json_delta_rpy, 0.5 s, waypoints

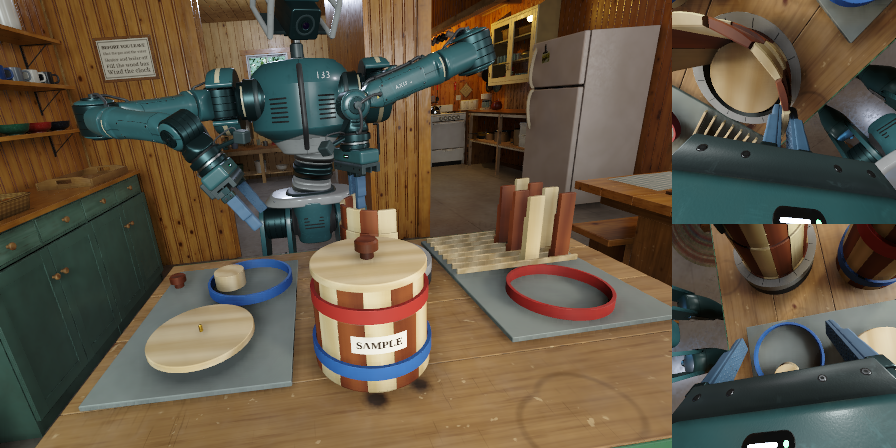R 441 -119 171, -1 55 -84, 100 1 0, 110. L 374 98 155, 0 0 -100, -90 -43 0, 8. Base. Camera 1155 -17 372, -95 7 -32, 10 99 -8

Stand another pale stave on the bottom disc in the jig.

{"right": {"position": {"x": -0.1, "y": 0.1, "z": 0.1}}, "left": {"position": {"x": -0.3, "y": 0.1, "z": 0.2}, "rotation": {"roll": 0.0, "pitch": 0.1, "yaw": 0.0}, "grip": 0.25}, "base": {"forward": 0.0, "left": -0.2, "turn_left": 0.0}}
